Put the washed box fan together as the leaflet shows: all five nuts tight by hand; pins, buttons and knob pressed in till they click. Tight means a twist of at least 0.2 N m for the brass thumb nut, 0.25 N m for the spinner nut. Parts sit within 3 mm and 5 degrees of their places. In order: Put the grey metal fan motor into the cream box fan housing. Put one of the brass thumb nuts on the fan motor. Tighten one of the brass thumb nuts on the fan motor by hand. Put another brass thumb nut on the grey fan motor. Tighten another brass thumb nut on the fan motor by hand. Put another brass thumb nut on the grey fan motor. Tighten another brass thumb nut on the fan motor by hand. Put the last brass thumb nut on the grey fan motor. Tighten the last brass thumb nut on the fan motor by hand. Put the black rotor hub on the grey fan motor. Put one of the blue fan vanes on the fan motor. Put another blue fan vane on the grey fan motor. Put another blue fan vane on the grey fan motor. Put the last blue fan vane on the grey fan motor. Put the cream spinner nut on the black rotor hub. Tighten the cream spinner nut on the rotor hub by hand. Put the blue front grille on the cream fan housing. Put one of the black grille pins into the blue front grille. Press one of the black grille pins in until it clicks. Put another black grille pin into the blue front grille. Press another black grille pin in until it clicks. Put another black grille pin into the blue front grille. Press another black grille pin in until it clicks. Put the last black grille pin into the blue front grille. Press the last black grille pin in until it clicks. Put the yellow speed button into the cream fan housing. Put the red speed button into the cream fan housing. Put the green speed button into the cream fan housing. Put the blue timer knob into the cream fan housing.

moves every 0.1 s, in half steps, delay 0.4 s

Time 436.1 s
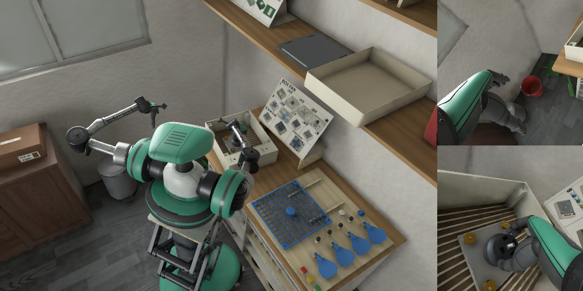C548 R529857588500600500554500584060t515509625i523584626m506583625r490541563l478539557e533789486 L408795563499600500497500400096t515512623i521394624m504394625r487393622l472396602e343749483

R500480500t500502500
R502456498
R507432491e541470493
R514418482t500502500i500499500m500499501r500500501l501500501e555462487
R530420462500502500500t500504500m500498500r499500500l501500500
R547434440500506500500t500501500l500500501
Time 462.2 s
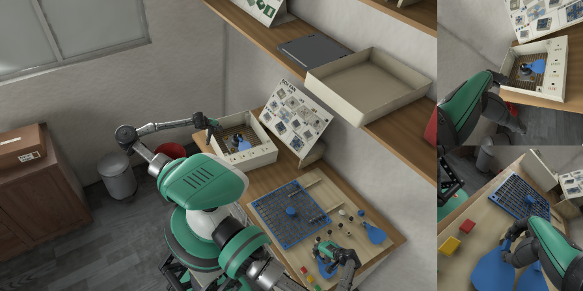C548 R617861392500600500451500587026t515526624i524567625m507567626r490540566l479539560e583777316 L489795530499600500456500410096t515512623i521394624m504394625r487393622l472396602e396749485

Rt501514497i499495499m500493498r500500497l500500497
Rt501515496i499493498m499491497
Rr500500497l501500497
Rt501514496r500500497l501501498
Rt501515496r500500497l501501498
R500492500m500491497r500500497l500500498
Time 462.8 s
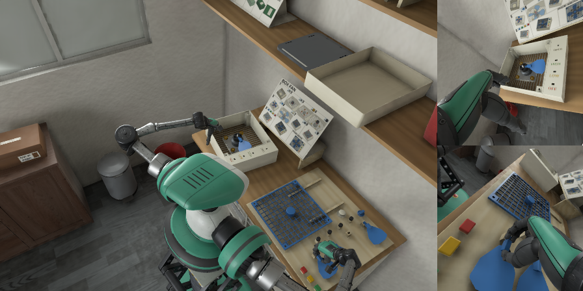C548 R617861392500600500451500587023t515528624i524566625m506566625r490540564l478540557e583777316 L489795530499600500456500410096t515512623i521394624m504394625r487393622l472396602e396749485

R500470500i499493499r500500497l500500498
R500444500t501516496l500500498
R500418498i499493498r500501498l500501498
R498400502498502500500
R497392512498508500500
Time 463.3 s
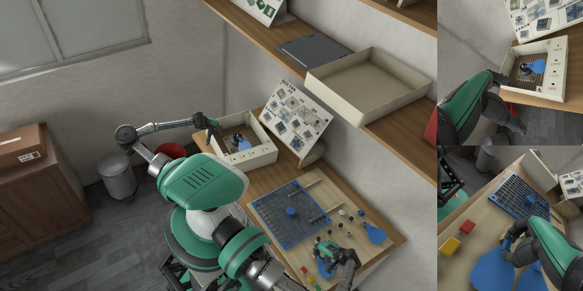C548 R617857392500600500451500587023t515528624i524566625m506566625r490540559l479540553e583776316 L489795530499600500456500410096t515512623i521394624m504394625r487393622l472396602e396749485

R494400531500524502500r500501499l500501499
R488424564500548502500
R483452591498566500500t500512497i499496499m500493497r500501499
R482478601498574500500i499495499m500492497r499501499
R482492601500574500500t500514496r499501499
